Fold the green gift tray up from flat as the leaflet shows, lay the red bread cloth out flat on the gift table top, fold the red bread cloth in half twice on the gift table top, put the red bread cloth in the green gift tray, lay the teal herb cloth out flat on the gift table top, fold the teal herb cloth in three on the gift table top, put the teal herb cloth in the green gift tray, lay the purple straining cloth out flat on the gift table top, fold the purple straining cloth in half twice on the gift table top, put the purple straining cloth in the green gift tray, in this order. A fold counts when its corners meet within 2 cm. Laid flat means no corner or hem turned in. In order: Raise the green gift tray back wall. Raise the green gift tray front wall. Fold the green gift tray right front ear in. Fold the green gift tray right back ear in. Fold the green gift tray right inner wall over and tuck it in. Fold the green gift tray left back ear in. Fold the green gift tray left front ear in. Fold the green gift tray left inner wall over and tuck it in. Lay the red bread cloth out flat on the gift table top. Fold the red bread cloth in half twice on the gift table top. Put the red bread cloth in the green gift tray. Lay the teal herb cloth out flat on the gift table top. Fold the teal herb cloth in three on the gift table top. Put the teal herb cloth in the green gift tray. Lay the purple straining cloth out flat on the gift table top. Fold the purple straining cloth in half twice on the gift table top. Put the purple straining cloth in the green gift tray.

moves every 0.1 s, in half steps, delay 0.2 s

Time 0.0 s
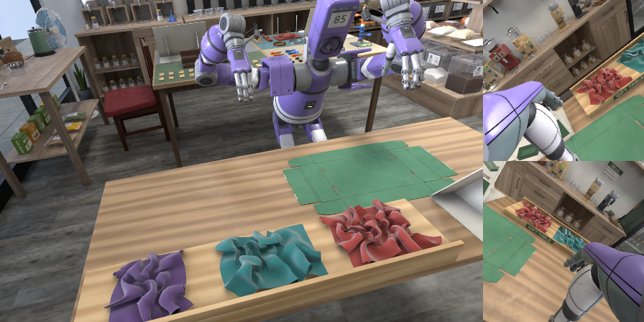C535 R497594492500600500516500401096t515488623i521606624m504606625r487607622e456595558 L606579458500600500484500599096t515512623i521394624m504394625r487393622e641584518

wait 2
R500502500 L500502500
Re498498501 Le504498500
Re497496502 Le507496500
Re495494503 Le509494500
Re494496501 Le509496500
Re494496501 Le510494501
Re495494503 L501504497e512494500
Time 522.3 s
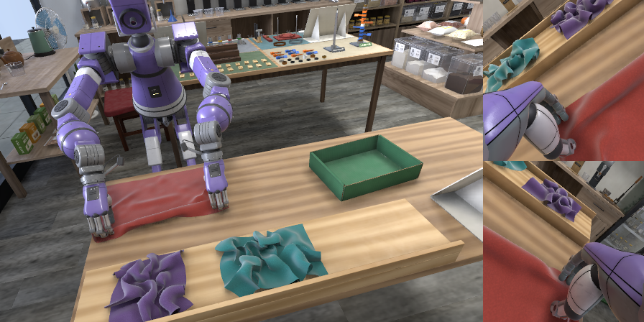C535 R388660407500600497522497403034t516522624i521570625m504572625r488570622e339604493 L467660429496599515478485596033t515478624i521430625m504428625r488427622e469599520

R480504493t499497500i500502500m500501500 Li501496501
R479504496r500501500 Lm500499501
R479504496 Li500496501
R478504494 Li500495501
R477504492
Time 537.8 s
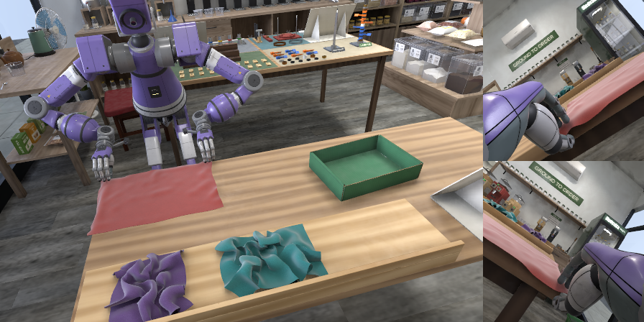C535 R360664474515574435517433428020t515530624i521564625m504565625r488562622e280615537 L453664495514574435483567572019t515470624i521436625m504435625r488438622e504618580

R501492497503500501500t500504500i500495500m500495500r500495500 L501492497503500501500t500496500i500505500m500505500r500505500
R501494497503500501500t500504500i500495500m500495500r500494500 L501494497t500496500i500506500m500505500r500506500
R501496497t500504500i500495500m500495500r500494500 L501496497t500495500i500506500m500505500r500506500
Rt500504500i500495500m500495500r500494500 Lt499495500i500506500m500505500r500506500
Rt499504500i500494500m500495500r500494500 Lt499495500i500506500m500505500r500506500
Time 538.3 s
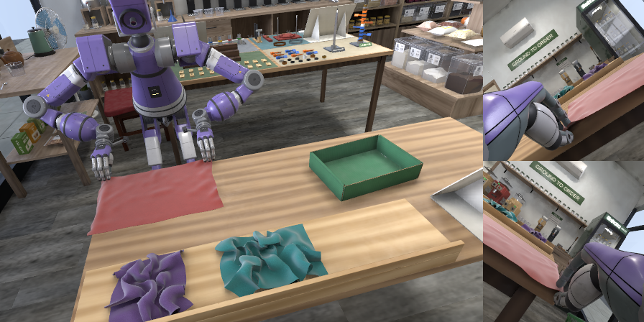C535 R360662473514575436517434427006t516536624i521557626m504556625r488554622e280614537 L453662494514575436483566573006t516465625i521444626m504443625r487446622e504617579

Rt499505500i500494500m500495500 Lt500494500i500507499m500505500
Rt500505500i500493499m500494500 Lt500493500i500507498m500505500
Rt500506500 Lt500492499m500506499
Ri500497499m500498499 Lt501492497m500503498
R500498500t501511497i499493498m500497498 L500502500t502487495i499508497m500505497
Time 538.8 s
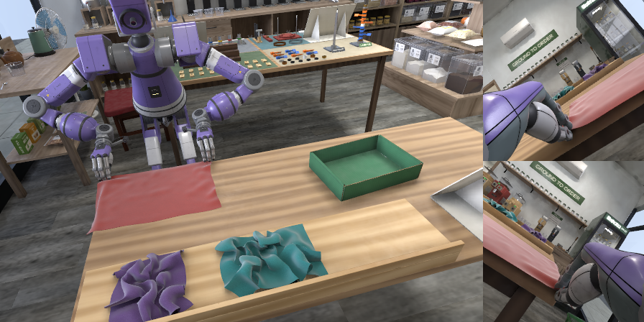C535 R360662473514575436517434427000t515538625i522551626m504550627r487547622e280614536 L453661494514575435483566573000t514460626i521450626m504448627r487453622e504617579

R501492497t502517494i498489496m500495497 L502494499503500501500t503481492i498511495m501507496
R500486496503500501500t502521491i498486494m500493496 L501488497t503481493i498512495
R500482496 L500482496503500501500
R500480493503500501500 L500480493503500501500
R503474482505500501500 L503474482505500501500e508482486
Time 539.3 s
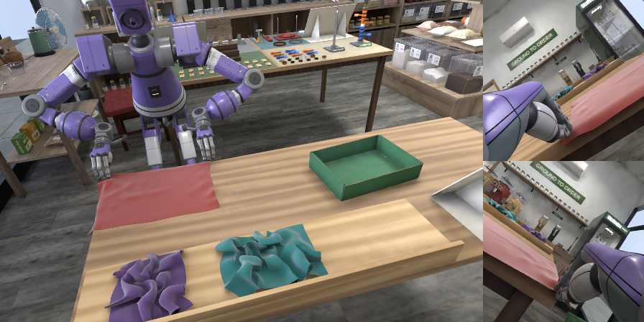C535 R360660473514576437517435426000t514541625i522549625m504549626r487547622e280613536 L453660493514576436483565574000t513455624i521451625m505451625r487453622e505617579

R507468473508500502500 L506468474508500502500e508478482
R508466470510500501500 L508464470510500501500t502498499i500500499m499500500r500496500e508476482
R506470474507500500500 L506470474508500502500e507482484
R504484486504500500500 L503482485t502497499
Lt503488496i499507498m500503498
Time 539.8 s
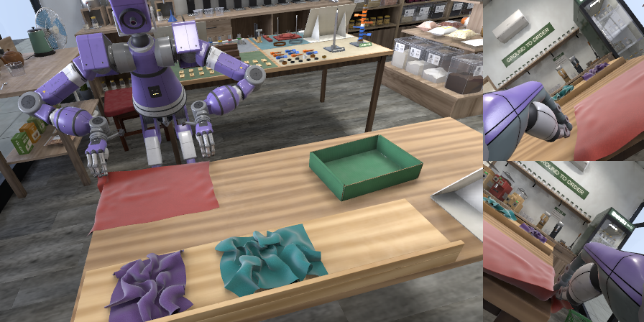C535 R361653468513580441518439422000t514542625i523548625m503549625r488547622e280609533 L454653488513580441482561578000t513456624i521451625m504450625r487453622e506612576

R500498500 Lt503485495i499509497m501504498
Lt503489496i499508497m501503498
Lt502495498i500505498m500502499
Lt503494498m500502499
Lt503491497i499506498m500503499
Li499507497
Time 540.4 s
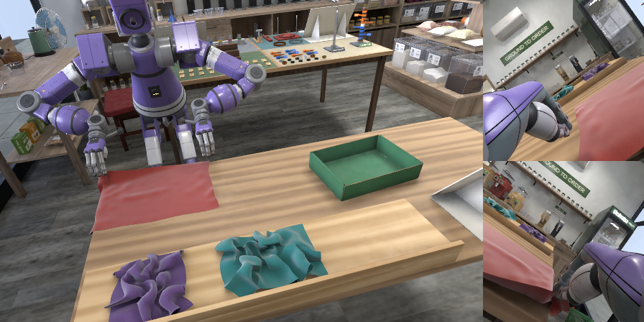C535 R362651466513581443518441421000t514542625i523548625m503549625r488547622e280609532 L455651487513581442482559579000t513455624i521449626m504450625r487449622e507611575

Li499506498
Lt502493498i500505498m500502499
Li499505498
Lt502495498i499505498
hold
Lt502494498
Lt503491497i499506498
hold
Lt503492497
Lt502493498i500506498
Lt502494498
hold
Lt502495498i499504498
hold
Lt503493498i499505498
Lt503489496i499507497m501503498
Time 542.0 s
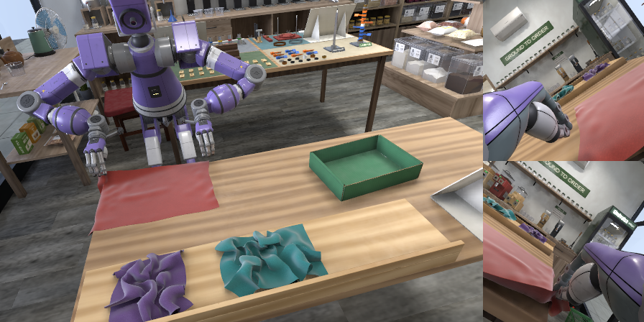C535 R362651466513581443518441421000t514542625i523548625m503549625r488547622e280609532 L455651487513581442482559579000t513456624i521449626m503450625r487449622e507611575

Li500508497
Lt503490496i500507497
Lt503489496i499508497
Lt503488496m500504498
Lt503488495i499509497
Lt503490496i499508497
Lt503492497i499507497m501503498
Lm501503499
Lt503490496i500508497
Lt503488495i500509496m500504498
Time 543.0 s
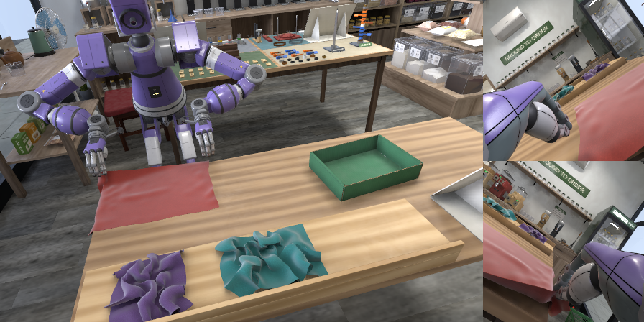C535 R362651466513581443518441421000t514542625i523548625m503549625r488547622e280609532 L455651487513581442482559579000t513454624i521449626m504450625r487449622e507611575

Lt503489496i499508497
hold
Lt503488496i498508497
Lt503489496
Lt503491496i499508497m500503498
Lt503492497i500507497
Lt503491497i500508497
Lt503488496i499509497m501504499
Li499509497
Lt503492497i499507497m501503499
Lt502497499i500504498m500502499
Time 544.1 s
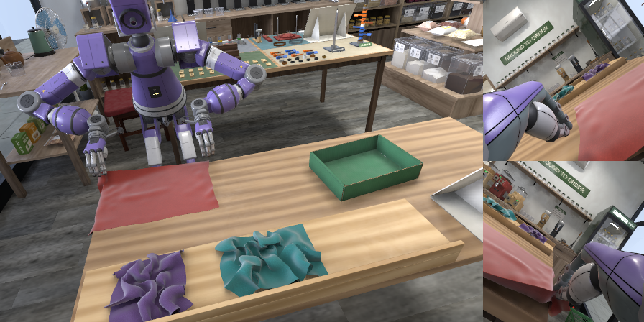C535 R362651466513581443518441421000t514542625i523548625m503549625r488547622e280609532 L455651487513581442482559579000t513454624i521449626m504450625r487449622e507611575

L494508510497500499500t502500499i499501499m500500499r500498500
L485518522495500499500t502501500r500499500
L480524530492500498500t502508501i500495500m500494500r500493500
L479524528489500497500t501506501i500496500m500498500r500498500
L481524527490500499500t501509501i500494500m500493500r500494500
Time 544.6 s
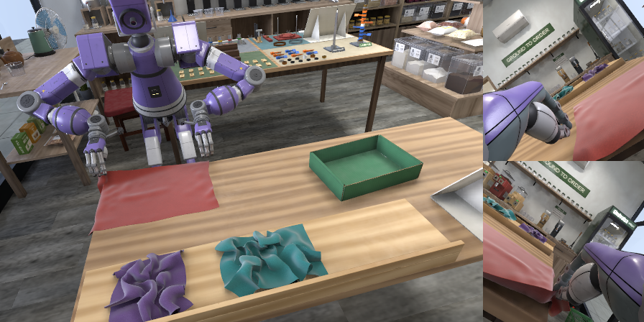C535 R362651466513581443518441421000t514542625i523548625m503549625r488547622e280609532 L453653489513580441482561577000t514455624i521448626m504449625r487448622e506613575

L481524527492500498500t500502500i500498500m500499500r500499500
L487526521495500499500t500506500i500495500m500493500r500494500
L494528510t500501500i500499500m500499500r500499500
L498526501t500506500i500494500m500493500r500494500e495508496
L500526500t501501500i500499500m500499500r500499500e494506494
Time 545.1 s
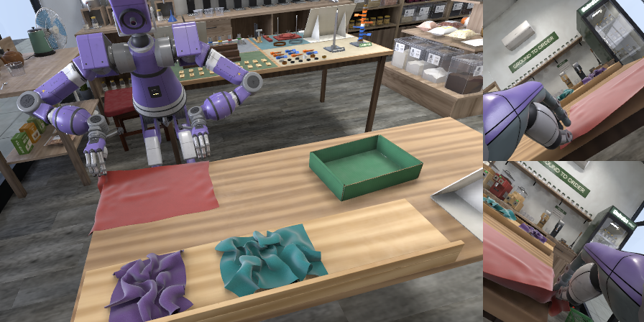C535 R362651466513581443518441421000t514542625i523548625m503549625r488547622e280609532 L449659496514574435483567572006t515464625i521442625m504443625r487442622e503619578

L500520500t500506500i500494500m500494500r500494500
L500514500t500501500i500499500m500499500r500499500
L500510500t500506500i500494500m500494500r500494500
L502508499t500510500i500489500m500490500r500490500
L502506499t500511500i500486500m500490500r500489500
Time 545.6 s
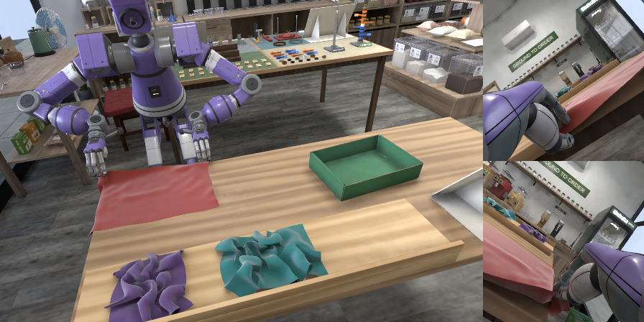C535 R362651466513581442518441421000t514542625i523548625m503549625r488547622e280608532 L448665496514574434483567572018t515470625i521437625m504437625r487436622e501621578

Li500486500m500490501
Li499487500m500491501
hold
Li500489501m500492501
Li500494501m500493502
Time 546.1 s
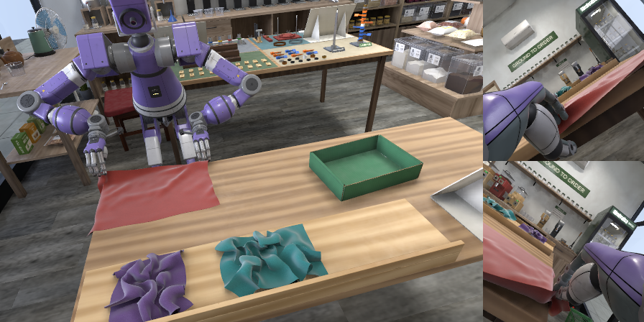C535 R362651466513581442518441421000t514542625i523548625m503549625r488547622e280609532 L448666497514574434483567572037t515480625i521429624m504428624r487425622e501622578

Li501504501
Li500507500m500492503
Lt500501500i500505500m500491503r500499500
L501500497497500499500i500502500m500490503
L500498500t500502500i500499500m500489503r500498500
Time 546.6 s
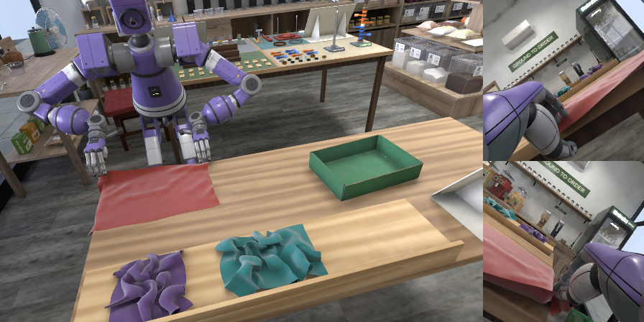C535 R362651466513581442518441421000t514542625i523548625m503549625r488547622e280609532 L448666496514574434483567572040t515481625i521424625m504428624r487425622e501622578

L499496503497500499500i500499500m500497501
L499494503497500499500m500504499
L500498493497500499500m500506499
L503500482
L503500477
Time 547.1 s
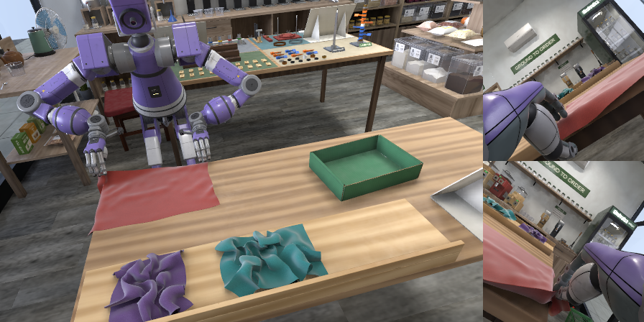C535 R362651466513581442518441421000t514542625i523548625m503549625r488547622e280609532 L448665496515572432484569570046t514483625i521424625m504421626r487423622e501622579

L503500477
L504500479
L503500482
hold
L501500497
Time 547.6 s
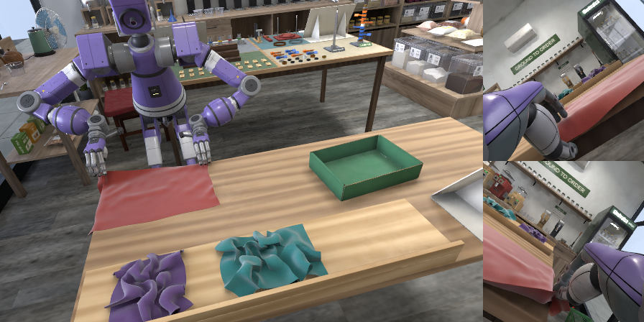C535 R362651466513581442518441421000t514542625i523548625m503549625r488547622e280609532 L449665491515572432484570570044t515483625i521424625m504424626r487423622e500623576

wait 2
L499500503t500496500i500503500m500503500r500504500
L499498503t501493499m500503499r500506500
L499496503t501487498i500507499m500504499r500506500
L499494503t502482496i500510498m500506498r500505500
L499494503i500509498m500506499r500504500
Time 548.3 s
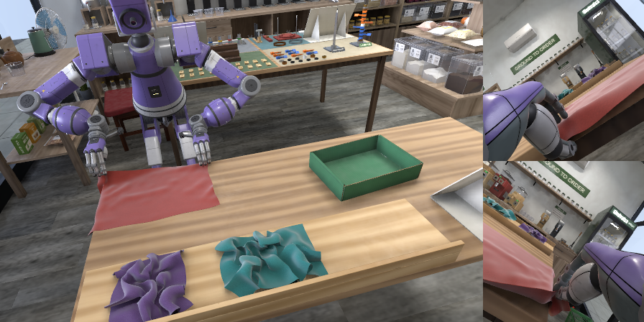C535 R362651466513581443518441421000t514542625i523548625m503549625r488547622e280609532 L449665490515572432484570570037t515478624i521426625m504426625r487427622e500623576

L499494503t501490498i500507499m500506500r500504500
L500494504t500495499i500505500m500504500r500504500
L499494505503500501500t498510503i500496502m500499501
Lt498507504i500499502m500503501r500506500
L499494503t499505503i500501501m500506501r500506500
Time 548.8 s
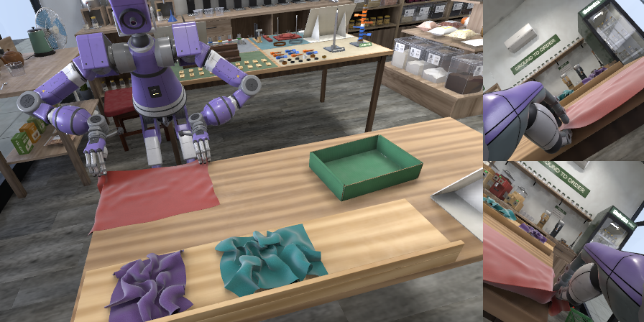C535 R362651466513581443518441421000t514542625i523548625m503549625r488547622e280609532 L449663491515572432484570570011t517461621i521437623m504434624r487433622e501622576

L500494504503500501500t500499501m500510500r500506500
L500496504t500495500i500505500m500505500r500506499
L499498503i500504500m500505500r500506499e504494495
L498498504503500501500t500496500i500504500m500505500r500506500
L499498503t500496500i500505500r500505500
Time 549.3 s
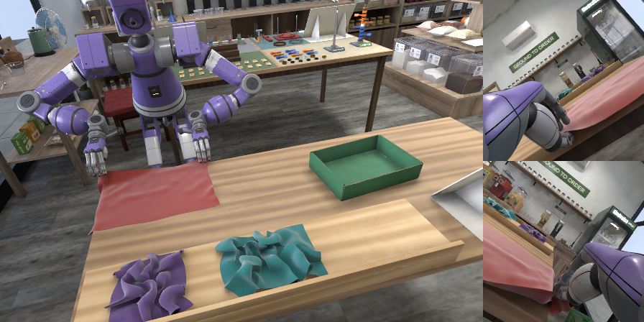C535 R362651466513581442518441421000t514542625i523548625m503549625r488547622e280609532 L449662492515574434483568572011t515466624i521439625m504441625r487442622e501621577

L501500502500500500500t500496500i500504500m500505500r500505500
Lt500496500i500505500m500505500r500505500
Lt500495500i500505500m500505500r500505500
Lt500494500i500506500m500506500
Lt500492499i500507499m500502499
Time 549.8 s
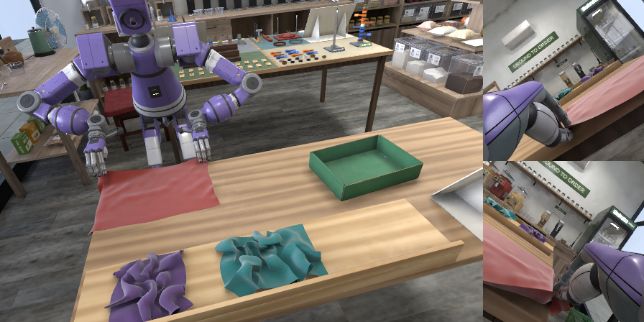C535 R362651466513581442518441421000t514542625i523548625m503549625r488547622e280609532 L449662493514574434483567572001t515462625i521444626m504447626r487450622e502620576

L500502500t500494498i500505498m500503498
L499500498t501486496i499508497m500506497
L501494497503500501500t501480493i499511496m500509496
L500488496505500501500t502476491i499512495m501509496
L501484495505500501500
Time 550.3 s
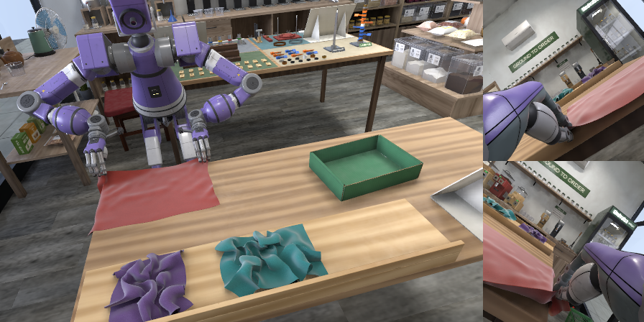C535 R362651466513581443518441421000t514542625i523548625m503549625r488547622e280609532 L449661493514574434483567572000t515463626i521449626m504448626r487453622e502620576

L502480492505500501500
L503474482507500500500t502477492
L505468472508500502500m500507497
L507466468508500502500
L507470475507500500500
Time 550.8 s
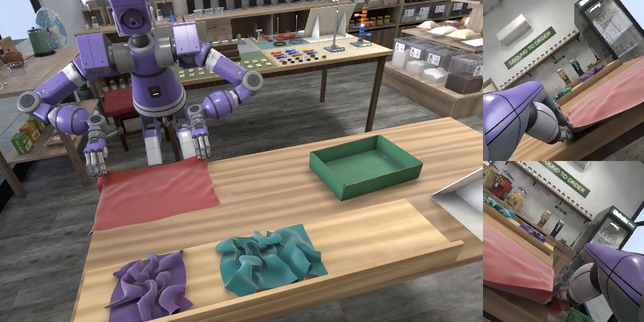C535 R362651466513581442518441421000t514542625i523548625m503549625r488547622e280609532 L449656490514578439482563576000t515461626i522451625m504450626r487453622e503618575

L504482486504500500500t502477492m501507497
Li498511496
hold
L500500500m501507496
hold
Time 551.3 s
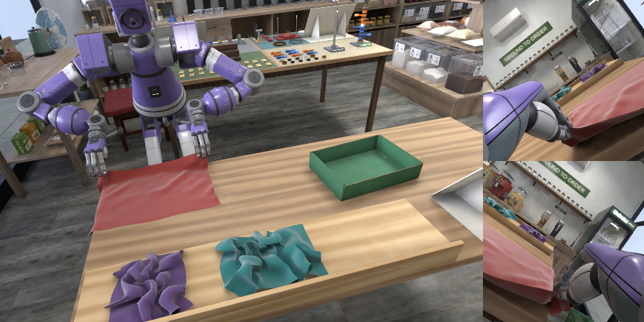C535 R362651466513581443518441421000t514542625i523548625m503549625r488547622e280609532 L450651485513581442482559579000t514460626i522450626m503451626r487453622e504615572

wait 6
R504488484506500503500 L504486484508500502500
R509474467514500504500 L508472470514500504500t503478492e506474474
R512468461518500503500 L510468465516500504500e507468468
R510466462518500503500 L510468465518500503500
R510466462516500504500 L510466465516500504500
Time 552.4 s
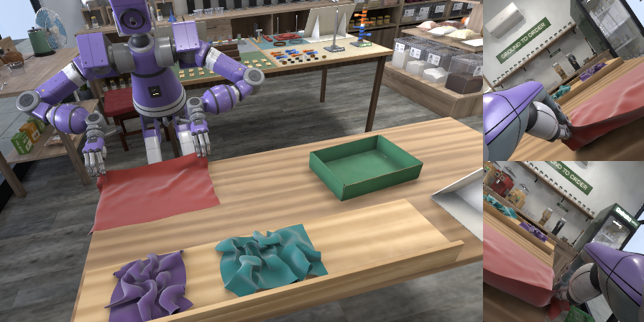C535 R363649463512584446519445419000t514542625i523548625m503549625r488547622e281607530 L451648482512584446481555581000t514459626i521449626m503451626r487453622e505612569

R509468460516500504500e519480464 L510468465516500504500
R511472459519500505500 L510474462518500503500
R514476455521500504500 L512478456521500504500
R513478451524500505500 L513478454524500505500
R513484451524500505500 L514480455524500505500
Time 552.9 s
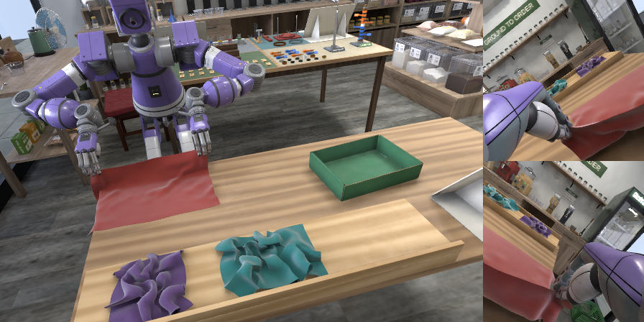C535 R365641453508592461521460411000t514542624i523548625m503549625r488547622e285603520 L454641473509592461479540589000t514459626i521449626m503451626r487453622e505605561

R513492451521500504500 L514490455522500506500
R513502454521500504500 L512504456519500505500
R511508455521500504500 L510510457519500505500
R511512455519500505500 L511512459519500505500e481486463
R511518459516500504500 L510518462518500503500
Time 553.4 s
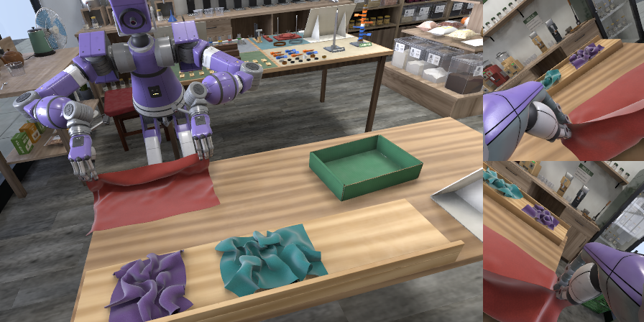C535 R369638440504598481522481404000t514542624i523548625m503549625r488547622e295601509 L457638462504598481478520595000t514458625i521449626m503451626r487453622e502601550

R510522465514500504500 L508522466515500503500
R497494511496500500500 L500500500500500500500
hold
hold
hold
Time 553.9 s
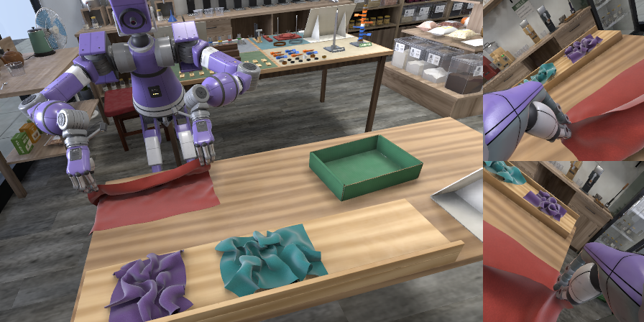C535 R371641433501600493523492403000t514543624i523548625m503549625r488547622e302601504 L458640457502599489478511597000t514458625i522449626m503451626r487453622e499599546

hold
hold
L500500500
hold
hold
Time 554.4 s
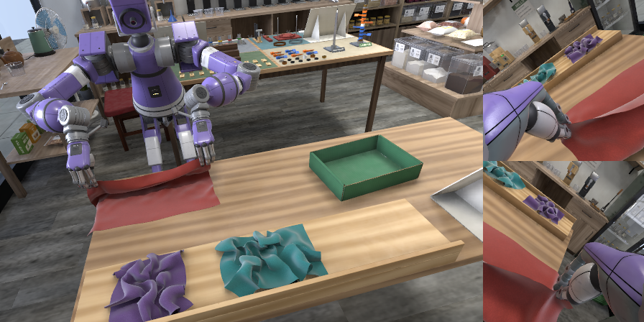C535 R370640435502599490523490403000t514543624i523548625m503549625r488547622e301601505 L458640457502599489478511597000t514458625i522449626m503451626r487453622e499599545

hold
hold
hold
hold
hold
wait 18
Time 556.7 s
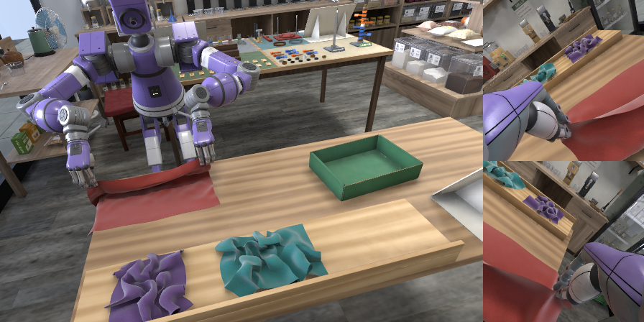C535 R370640435502599490523490403000t514543624i523548625m503549625r488547622e301601505 L458640457502599489478511597000t514458625i522449626m503451626r487453622e499599545

hold
hold
hold
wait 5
R502504492504500500500 L502506492503500501500
R506510483507500500500 L503512482507500500500
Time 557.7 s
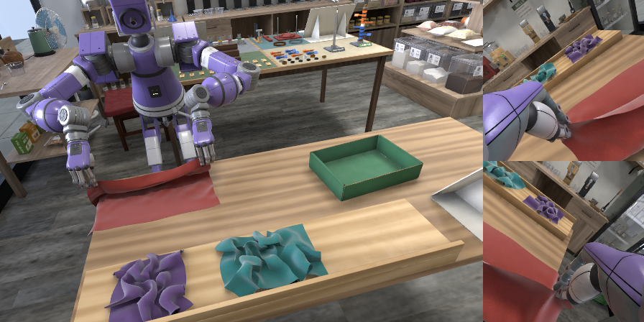C535 R370640435502599490523490403000t514543624i523548625m503549625r488547622e301601505 L458640457502599489478511597000t514458625i522449626m503451626r487453622e499599545

R508514477507500500500 L503516477508500502500
R506516478507500500500 L504516479508500502500
R506514478508500502500 L505514481508500502500
R506514478508500502500 L504514479508500502500
R506516478507500500500 L504516479507500500500
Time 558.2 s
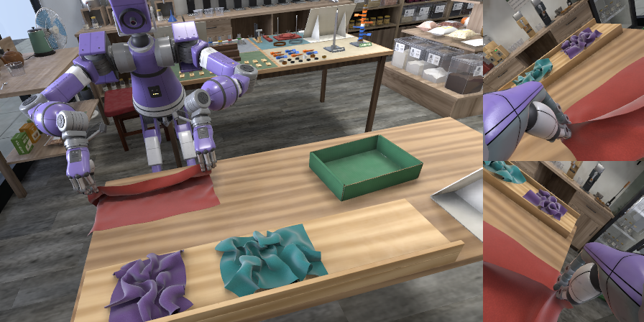C535 R371643431501600496522495403000t514543624i523548625m503549625r488547622e305602502 L459643453501600495478505597000t514458625i522449626m503451626r487453622e496600542

R506516478507500500500 L505516481507500500500
R509514479508500502500 L505514481508500502500
R507514480508502502500 L507514480508500502500
R505514481505502501500 L505514481507500500500
R504516484505500501500 L504514484504500500500
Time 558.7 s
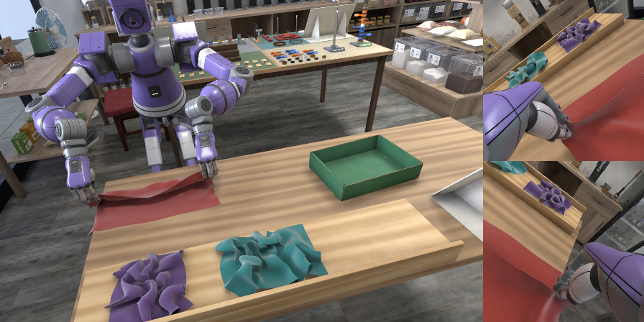C535 R373647425499600504522504403000t514543624i523548625m503549625r488547622e312602499 L460647447499600504478496597000t514458625i522449626m503451626r487453622e492600537

R504516484505500501500 L503514485504500500500
R503514485505500501500 L504516484505500501500
R504514484505500501500 L503516482505500501500
R503516482505500501500 L504514484505498501500
R504516484 L504514486505500501500
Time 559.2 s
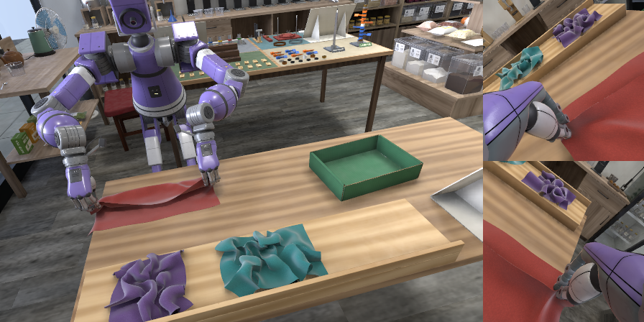C535 R374651420498599510522510403000t514543624i523548625m503549625r488547622e319602496 L462651443498600509478490597000t514458625i522449626m503451626r487453622e487600532

R503514485503500501500 L505514485504500500500
R502508492503500501500 L502510492503500501500
hold
L500500500
hold
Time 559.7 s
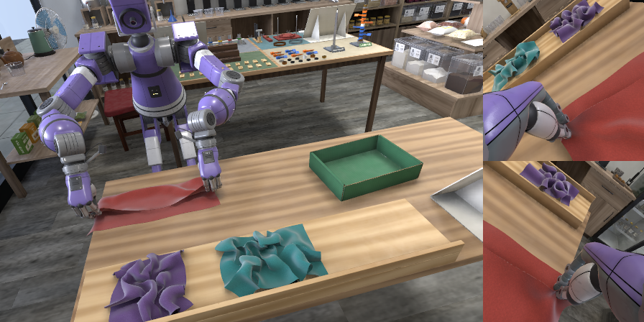C535 R375654417498599514522514403000t514543624i523548625m503549625r488547622e326602494 L462655440497599514478486596000t514458625i522449626m503451626r487453622e483601529

hold
hold
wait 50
R500504493503500501500 L502502496
R500506488 L504506491503500501500
R502506487503500501500 L504508486
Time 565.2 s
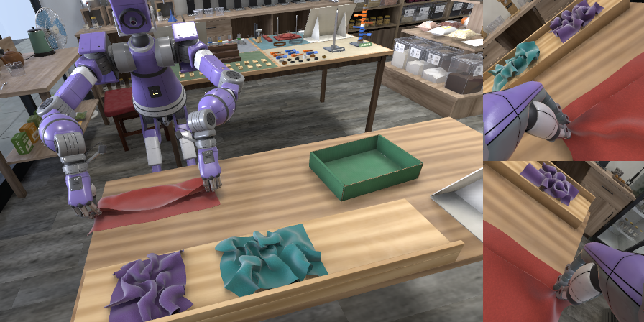C535 R375654417498599514522514403000t514543624i523548625m503549625r488547622e326602494 L462654440497599513478486597000t514458625i521449626m503451626r487453622e483601529

R502506487503500501500 L502506487503500501500
R502506487503500501500 L503506489503500501500
R502504487503500501500 L504506491503500501500
R503506489 L502506492502500499500
R504506491 L502504492502500499500
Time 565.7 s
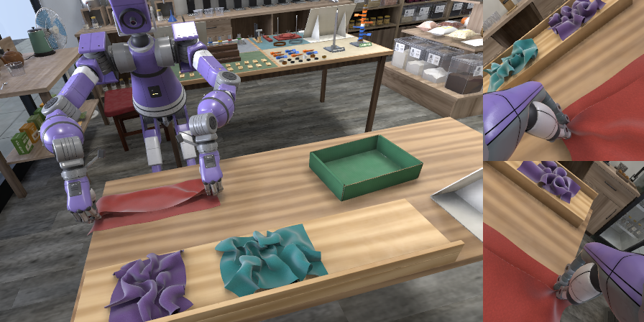C535 R375656414497598517522517404000t514543624i523548625m503549625r488547622e331601493 L463656437496599516478483596000t514458625i521449626m503451626r487453622e479601526

R500506493501500502500 L502506492
R500506493 L500506493
R502506492502500499500 L503506494503500501500
R502506492502500499500 L503506494
hold
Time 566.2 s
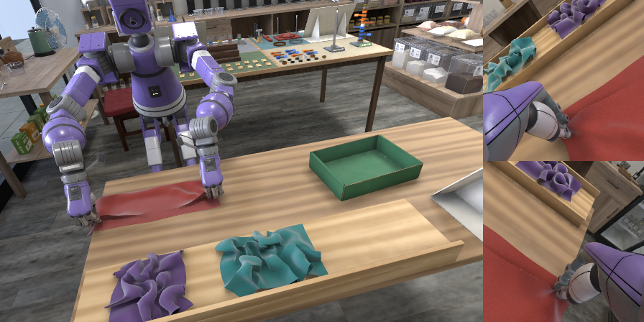C535 R376658411496598518522519404000t514543624i523548625m503549625r488547622e337600492 L464658435496598518478482596000t514458625i521449626m503451626r487453622e475600524

hold
hold
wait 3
R499500498
R500498496497500499500 L501498497497500499500
R503496494495500499500 L503496494495500499500
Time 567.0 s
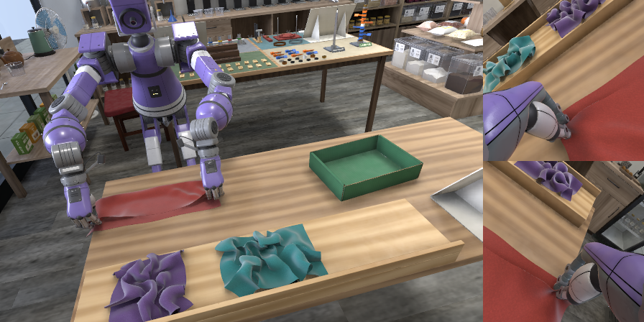C535 R376658411496598519522519404000t514543624i523548625m503549625r488547622e339600491 L464658434496598519478481596000t514458625i521449626m503451626r487453622e474600523

R501496495493500500500 L504496491492500498500
R501496495493500500500 L502496492
R500498493 L502500492495500499500
R500502493497500499500 L500502493
R501504495497500499500 L501506495497500499500
